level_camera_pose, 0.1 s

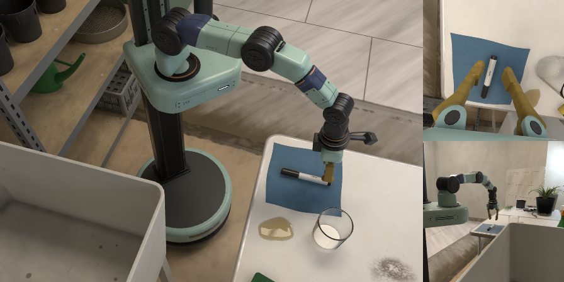R 312 812 500, 17 98 -5, -28 0 -96, 36. Camera 886, 1 81 58, 100 -1 0
R578703375517598495472500404036

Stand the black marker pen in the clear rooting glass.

R578710375
